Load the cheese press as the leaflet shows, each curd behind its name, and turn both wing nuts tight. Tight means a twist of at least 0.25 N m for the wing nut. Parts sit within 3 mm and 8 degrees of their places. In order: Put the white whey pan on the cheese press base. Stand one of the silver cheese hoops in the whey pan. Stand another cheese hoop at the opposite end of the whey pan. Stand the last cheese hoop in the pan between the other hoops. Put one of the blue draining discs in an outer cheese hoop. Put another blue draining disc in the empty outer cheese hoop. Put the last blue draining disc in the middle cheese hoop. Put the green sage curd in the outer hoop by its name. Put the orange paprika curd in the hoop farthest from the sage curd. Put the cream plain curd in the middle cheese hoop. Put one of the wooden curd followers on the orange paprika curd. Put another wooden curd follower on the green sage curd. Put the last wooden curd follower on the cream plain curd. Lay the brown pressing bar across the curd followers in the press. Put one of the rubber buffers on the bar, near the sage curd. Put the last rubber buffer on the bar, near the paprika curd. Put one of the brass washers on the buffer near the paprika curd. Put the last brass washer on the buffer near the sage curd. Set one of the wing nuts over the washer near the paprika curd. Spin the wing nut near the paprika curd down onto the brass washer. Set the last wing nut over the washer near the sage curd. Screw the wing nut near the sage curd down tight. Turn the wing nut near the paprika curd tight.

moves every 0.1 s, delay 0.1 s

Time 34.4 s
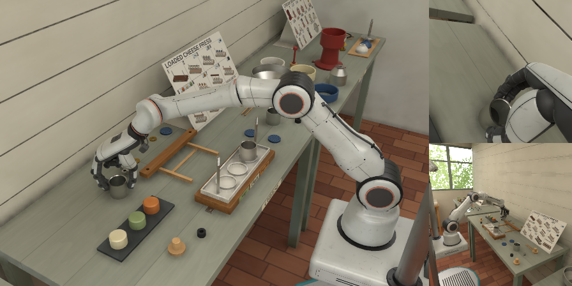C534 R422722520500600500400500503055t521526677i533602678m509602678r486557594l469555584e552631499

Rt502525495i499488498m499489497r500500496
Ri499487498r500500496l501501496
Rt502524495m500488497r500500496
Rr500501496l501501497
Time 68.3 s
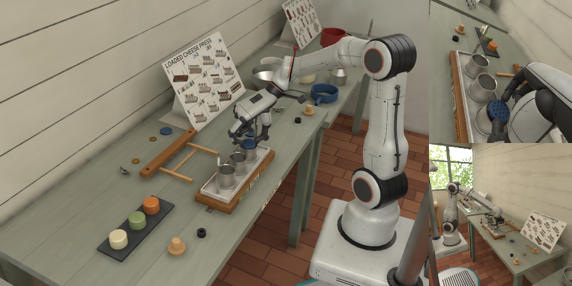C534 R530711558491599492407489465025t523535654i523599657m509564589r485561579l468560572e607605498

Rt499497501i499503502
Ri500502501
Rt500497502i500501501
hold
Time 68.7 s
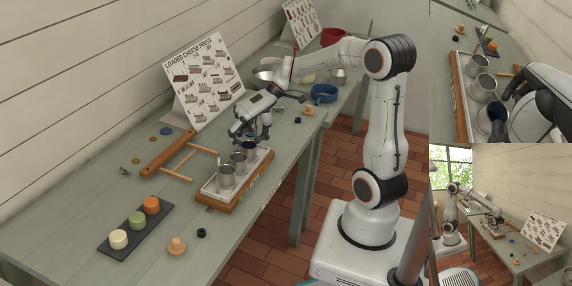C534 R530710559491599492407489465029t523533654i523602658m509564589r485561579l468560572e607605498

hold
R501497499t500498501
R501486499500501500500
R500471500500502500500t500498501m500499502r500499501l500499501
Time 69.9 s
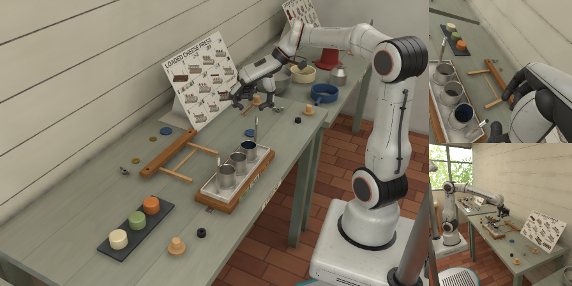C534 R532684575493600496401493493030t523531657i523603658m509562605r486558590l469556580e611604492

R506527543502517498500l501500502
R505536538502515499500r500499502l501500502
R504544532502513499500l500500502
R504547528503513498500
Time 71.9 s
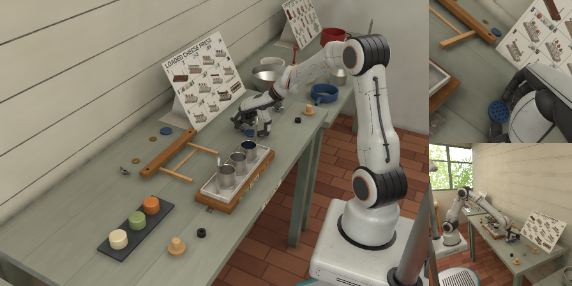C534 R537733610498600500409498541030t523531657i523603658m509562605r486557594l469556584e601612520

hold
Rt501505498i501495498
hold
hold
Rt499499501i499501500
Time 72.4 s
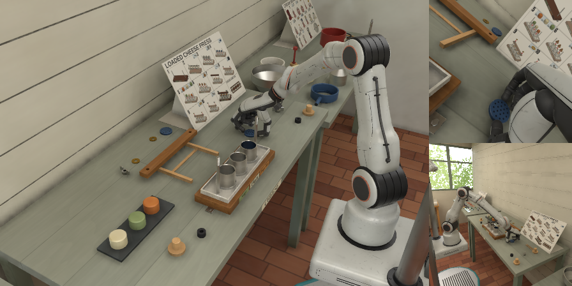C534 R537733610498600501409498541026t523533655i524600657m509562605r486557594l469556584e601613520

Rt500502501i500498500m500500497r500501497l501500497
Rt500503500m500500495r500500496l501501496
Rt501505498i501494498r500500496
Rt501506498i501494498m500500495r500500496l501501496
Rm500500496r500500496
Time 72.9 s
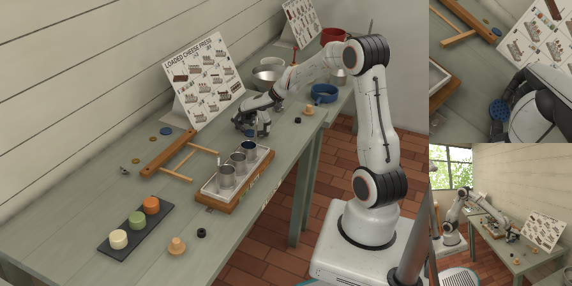C534 R537733610498600501409498541025t523534655i524599657m509562601r486557590l470557581e601612520

Rm500500496r500501496l500501497
Rm500500496r500501496l500501497
Rm500500496r500501496l500501497
Rm500500496r500501496l500501497
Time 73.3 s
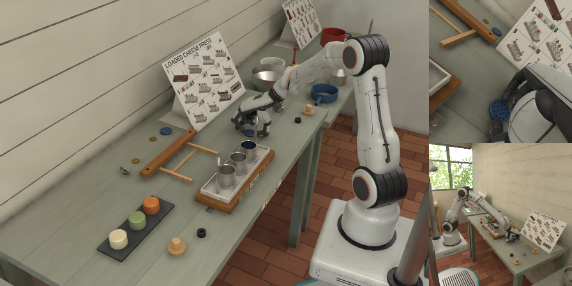C534 R537733610498600501409498541024t524535655i524599656m509562595r486558585l470558577e601613520

Rm500501496r499501497l500501497
R499493498
R497482497m500502498r499502498
R489473491
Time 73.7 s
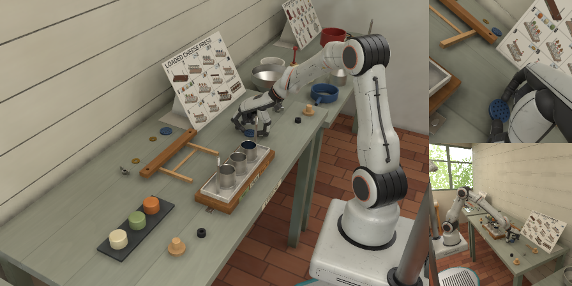C534 R537733610498600501409498541025t524535655i524599656m509563590r486558581l469559573e601612519

R477471481
R467473474
R464474472
R464474472m500500501r500501500
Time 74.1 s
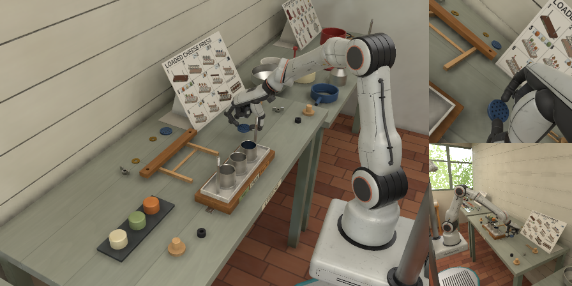C534 R528721603498600501409498541024t524535655i524598656m509564589r485560580l469559573e601609511

R464473471
R466473470
R472475468m500500499r500501499
R482480462
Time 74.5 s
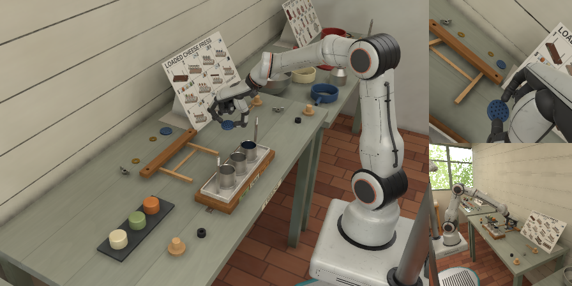C534 R512710591498600501409498541024t524535655i524598656m509564590r486561580l469559573e600607503

R494490454
R502497448
R505499447
R504499448
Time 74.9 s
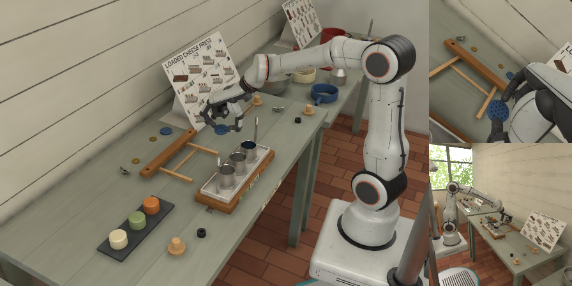C534 R507705575498600502409498541024t524535655i524598656m509564589r486561580l469559572e607604491

R504500448
R504500448
R504499449
R504499449
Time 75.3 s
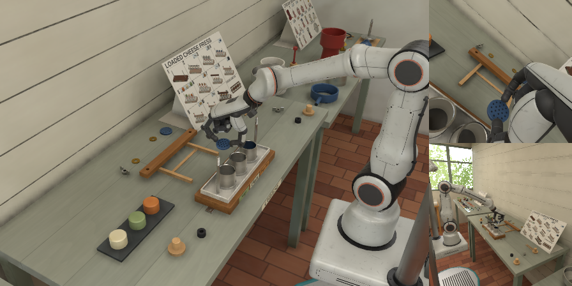C534 R509705549497600502409497541024t524535655i524598656m509564589r486561580l469559572e618603480

R504500450
R503502457
R502504469
R501504482
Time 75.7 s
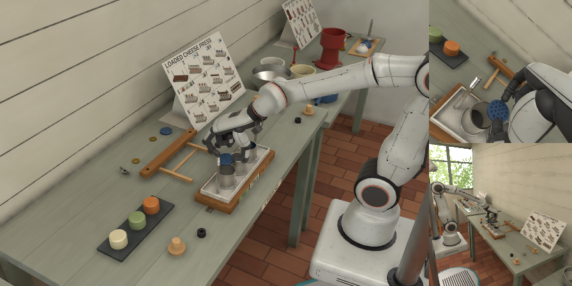C534 R510705528497600502409497541024t524535655i524598656m509564589r486561580l469559572e630605475

R500502493
hold
hold
hold
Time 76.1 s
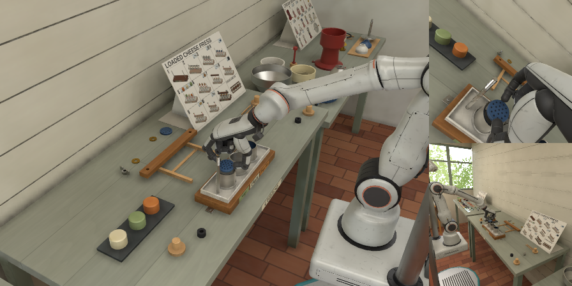C534 R510707523498600501409497541024t524535655i524598656m509564589r486561580l469559572e632605475

hold
R501500500
hold
R501500501
hold
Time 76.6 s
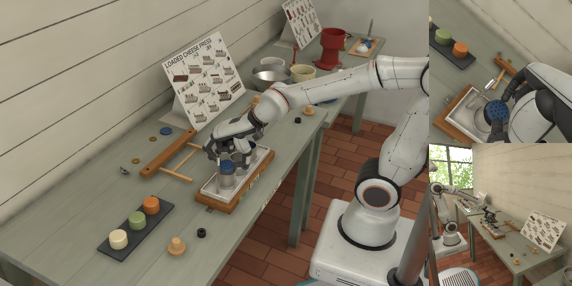C534 R510707523498600501409498541024t524535655i524598656m509564589r486561580l469559572e632605475

hold
hold
R500501501497500501500
R501503502494500503500
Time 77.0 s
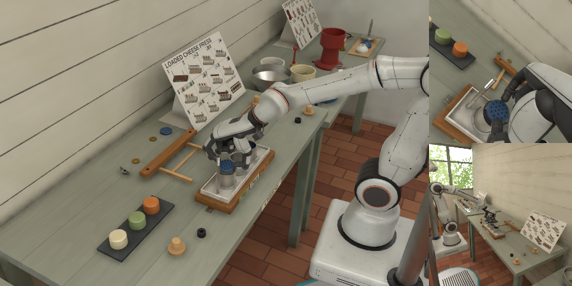C534 R510707524498600500409498541024t524535655i524598656m509564589r486561580l469559572e632605475

R502504503491500504500
R502504503490500504500
R501504503492500504500
R500504502495500503500
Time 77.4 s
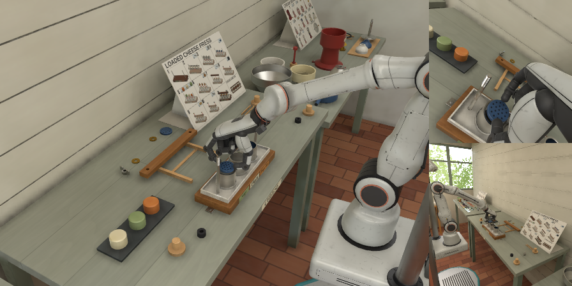C534 R511709524492599488409498541024t524535655i524598656m509564589r486561580l469559572e629604474

R500504501497500502500t499504499
R501504500
R501504500
hold
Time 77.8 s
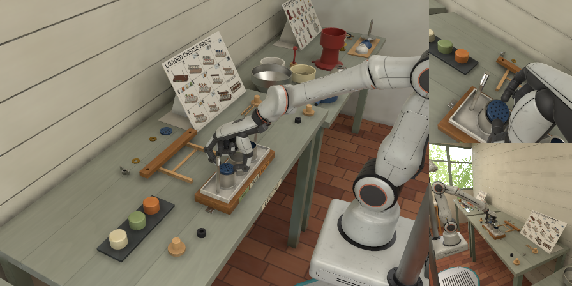C534 R510710524490598484409497541024t523535655i524598656m509564589r486561580l469559572e627604474

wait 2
Rt500502499i500498499
Rt500499500i500499500
Ri500501500
Rt500498500i500502500
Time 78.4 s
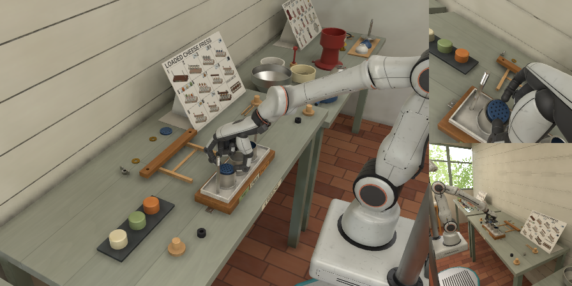C534 R510711524490598484409497541025t523535655i524598656m509564589r486561580l469559572e627604475

Rt500497500i500503500
Rt499496502i499503502
Rt499496502
hold
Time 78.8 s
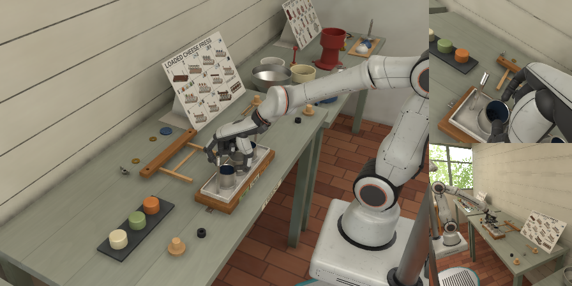C534 R510711524490598484409497541028t523533655i523601657m509564589r486561580l469559572e627604475

Rt499497502
Rt499497502
R499496501501500500500
R497487504
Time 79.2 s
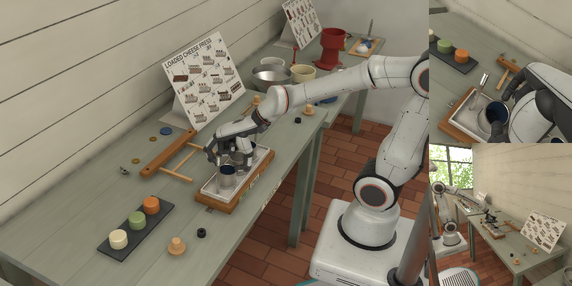C534 R510710524490598484409498541030t522531656i523602658m509564589r486561580l469559572e627604475

R488484514503499499500m500500501r500500501l500500501
R477490528505499498500t501501500m500499507r500500504l500500504
R468498538506499497500t501502499m500497510r500499506l500498504
R466500541507498497500m500498511r500497509l501497508
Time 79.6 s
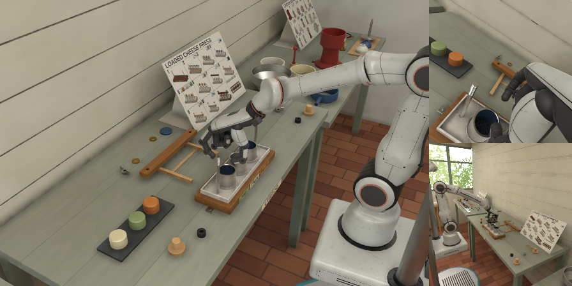C534 R505706531492599488408497540032t522529657i523602658m509563591r486561581l469559574e622603478

R467499541508498498500m500500508r500497507l501498505
R467499540508499499500m500501506r500499503l500501504
R466499540508499499500r500500503l500500502
R466499541508498498500r500500503l500500502
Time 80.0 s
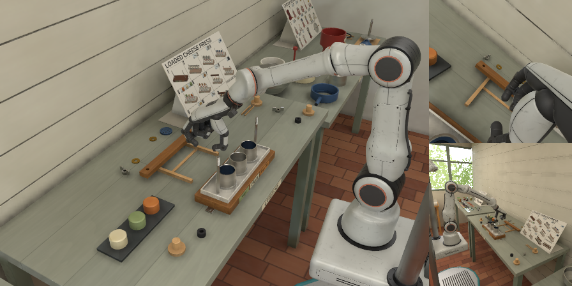C534 R491706549497600498407499538030t523531656i523602658m509562604r486558590l469557581e605604489

R466498541508498498500
R466498541508499499500r500499502l501499501
R467501541509499499500l501499501
R470505541509499499500l501499501
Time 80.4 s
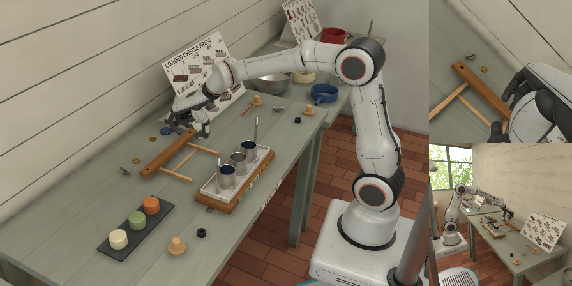C534 R476706567502600507406499535030t523531656i523602658m509562605r486557593l469556583e589609500

R473509543509498499500
R477513545509498499500
R480516545508498500500
R480517545508498500500
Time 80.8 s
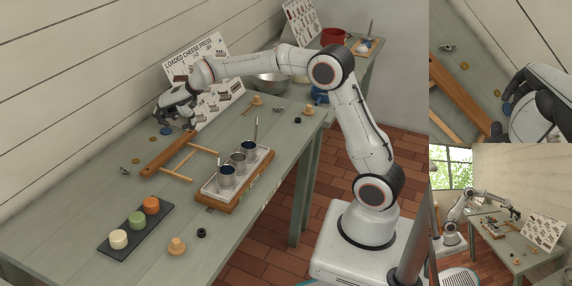C534 R465710586506598519405500532030t523531656i523602658m509562605r486557594l470555584e575618510

R481516544509499500500
R481516543509499500500
R483514539508498499500
R487511530506499500500
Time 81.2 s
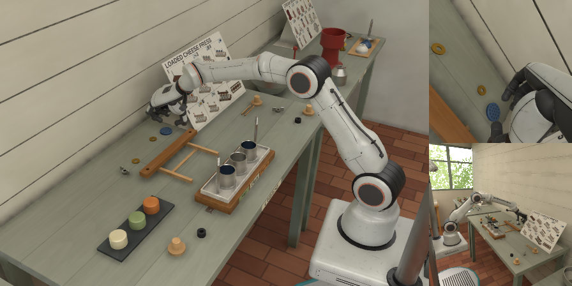C534 R456718606508596529405499530030t523531656i523602658m509562605r486557594l470555584e564630521

R492505519504499501500
R498501508
R500499501502500501500
R501498499
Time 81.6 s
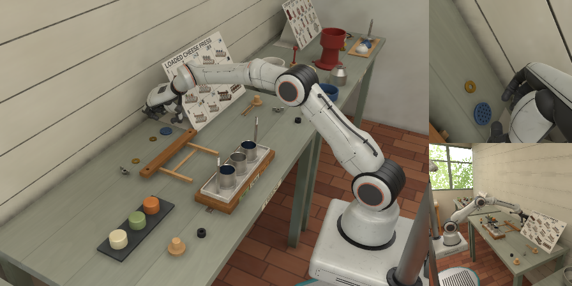C534 R452721615509594533404499529030t523531656i523602658m509562605r486557594l470555584e559638526

hold
R501504499
R502513498
R502519498
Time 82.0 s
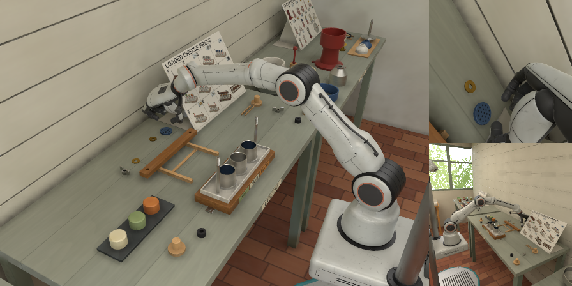C534 R452722615508594534404498529030t523531656i523602658m509562605r486557594l470555584e560637525

R501521499
R501519499
R501513500
R501506500
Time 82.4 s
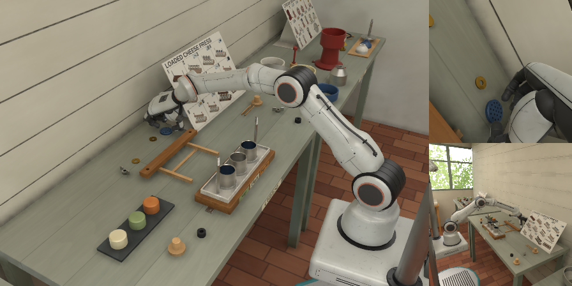C534 R453730615508594534404498529030t523531656i523602658m509562605r486557594l470555584e559639526

hold
R501501499
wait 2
Rt502505499i501496498
R501500499
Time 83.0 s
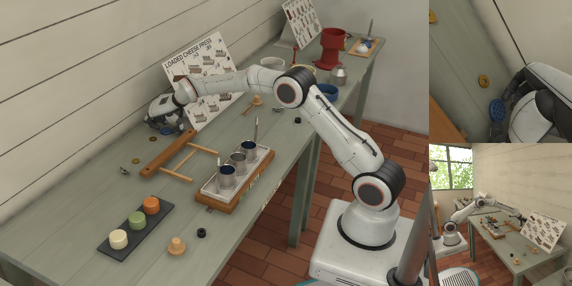C534 R453732615508594534404498529030t522531656i523602658m509562605r486557594l470555584e558640526

Rt501504499
Rt500498501i500498499
Rt500501500i501496498m500500498r500501498l500500498
R501499500m500500495r500500496l501500496
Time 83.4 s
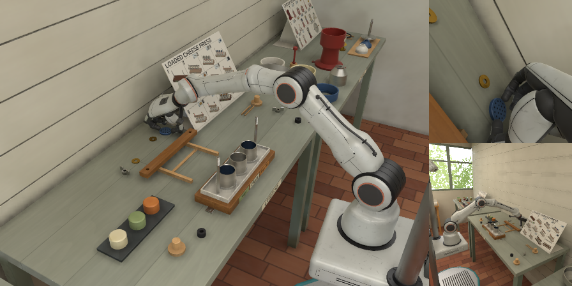C534 R453733615508594534404498529025t523534655i524599657m509562605r486557594l470555584e558640526

Rt501504498i501495499r500500496
Ri500496500m500500495r500500496l501501496
Rm500500496r500500496l501501496
Rm500500496r500500496l500501497
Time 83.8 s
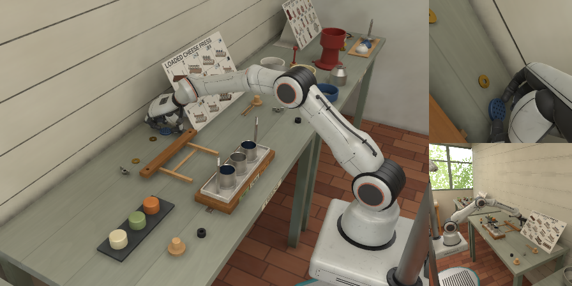C534 R453732615508594534404498529024t523534655i524597656m509562600r486557589l470556580e558640526

Rm500500496r499501496l500501497
Rt500504499i500496499m500500496r499501496l500501497
Rm500500496r500501496l500501497
Ri501496499m500501496r500501497l500501498
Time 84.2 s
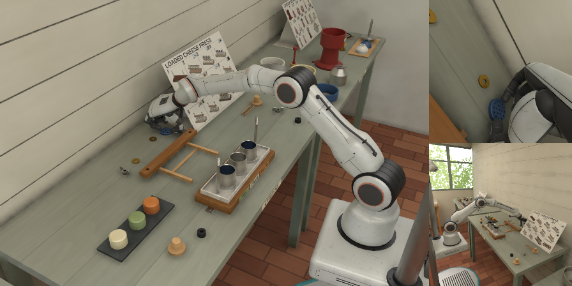C534 R453732615508594534404498529024t523534654i524597656m509562593r486558583l470558575e558640526

R501493499
R503481497m500501498r499502498l500501499
R508470489t501505499i501495499l500501499
R516464478500501500500i500495499r500502499
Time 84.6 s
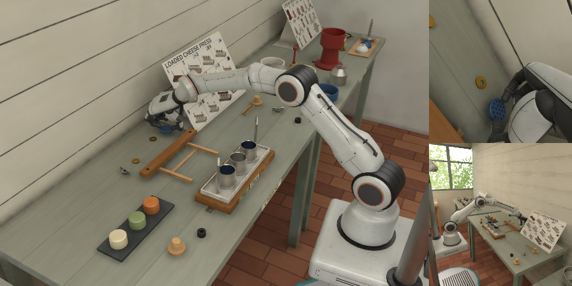C534 R454728614508594534404498529024t523534655i524597656m509564590r486559581l469559573e559638526

R522463470500502500500t501504499i500496499m500500501r500501500l501500501
R524463468i500495499
R524464466499502499500t500505498l501500500
R524464467m500500499r500501499
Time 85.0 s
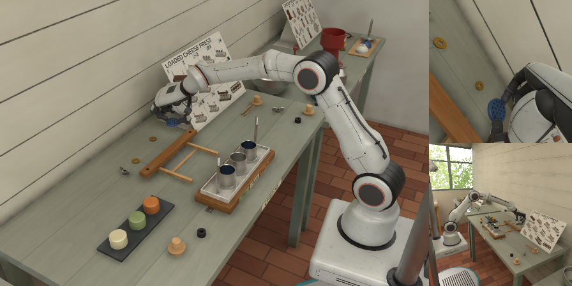C534 R462712602507593535405496530024t524534655i524596657m509564591r486560581l469559573e569624516

R526469465499502498500i501495498l500500499
R529477462499502499500t500505499
R533488461499502499500
R537495462499503498500
